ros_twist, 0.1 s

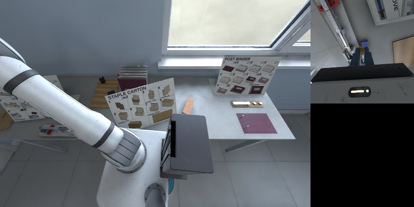R 535 -196 121, -4 0 -100, -16 -99 0, 12. Base. Head -85 58. Camera -71 81 793, 5 -53 -85, -100 -9 0

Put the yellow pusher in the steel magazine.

twist: {linear: {x: 0.103, y: 0.130, z: -0.017}, angular: {x: 0.02, y: 0.29, z: 0.49}}
gripper: {position: 0.008}
cmd_vel: {linear: {x: 0.000, y: 0.000}, angular: {z: 0.00}}
head: {pan: 0.00, tilt: 0.00}
